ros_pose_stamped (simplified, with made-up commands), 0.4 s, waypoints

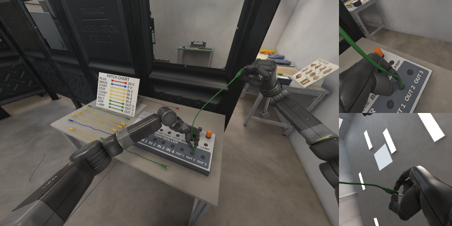R 530 -261 1256, 43 88 22, -66 14 74, 2, tips 17 34 107, 19 56 108, 7 45 62, -10 43 56, -22 42 51. L 453 -122 906, -32 -18 -93, -50 87 1, 0, tips 15 -38 124, 17 -56 125, 7 -44 66, -10 -41 60, -22 -41 54. Base. Head 0 34. Camera 108 -3 1382, 79 0 -61, 0 -100 0
right_pose: {position: {x: 0.5298, y: -0.2609, z: 1.2560}, orientation: {x: -0.083, y: 0.620, z: 0.651, w: 0.431}}
right_gripper: {position: 0.0016}
right_thumb: {thumb_x: 0.0175, thumb_y: 0.0338, thumb_z: 0.1066}
right_index: {index_x: 0.0195, index_y: 0.0559, index_z: 0.1081}
right_middle: {middle_x: 0.0066, middle_y: 0.0450, middle_z: 0.0625}
right_ring: {ring_x: -0.0099, ring_y: 0.0428, ring_z: 0.0558}
right_little: {little_x: -0.0224, little_y: 0.0422, little_z: 0.0505}
left_pose: {position: {x: 0.4532, y: -0.1222, z: 0.9062}, orientation: {x: 0.255, y: -0.949, z: 0.044, w: 0.183}}
left_gripper: {position: 0.0000}
left_thumb: {thumb_x: 0.0149, thumb_y: -0.0379, thumb_z: 0.1243}
left_index: {index_x: 0.0167, index_y: -0.0558, index_z: 0.1255}
left_middle: {middle_x: 0.0065, middle_y: -0.0437, middle_z: 0.0664}
left_ring: {ring_x: -0.0102, ring_y: -0.0413, ring_z: 0.0597}
left_little: {little_x: -0.0219, little_y: -0.0411, little_z: 0.0540}
base: {forward: 0.0000, left: 0.0000, turn_left: 0.000}
head: {pan: -0.001, tilt: 0.601}

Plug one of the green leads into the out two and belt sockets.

right_pose: {position: {x: 0.5293, y: -0.2608, z: 1.2562}, orientation: {x: -0.083, y: 0.620, z: 0.651, w: 0.431}}
right_gripper: {position: 0.0002}
right_thumb: {thumb_x: 0.0178, thumb_y: 0.0405, thumb_z: 0.1030}
right_index: {index_x: 0.0200, index_y: 0.0486, index_z: 0.1040}
right_middle: {middle_x: 0.0066, middle_y: 0.0450, middle_z: 0.0624}
right_ring: {ring_x: -0.0100, ring_y: 0.0429, ring_z: 0.0563}
right_little: {little_x: -0.0220, little_y: 0.0418, little_z: 0.0509}
left_pose: {position: {x: 0.4533, y: -0.1220, z: 0.8968}, orientation: {x: 0.255, y: -0.949, z: 0.044, w: 0.182}}
left_thumb: {thumb_x: 0.0152, thumb_y: -0.0424, thumb_z: 0.1225}
left_index: {index_x: 0.0172, index_y: -0.0511, index_z: 0.1241}
left_middle: {middle_x: 0.0065, middle_y: -0.0436, middle_z: 0.0668}
left_ring: {ring_x: -0.0101, ring_y: -0.0413, ring_z: 0.0595}
left_little: {little_x: -0.0215, little_y: -0.0410, little_z: 0.0541}
head: {pan: -0.003, tilt: 0.601}
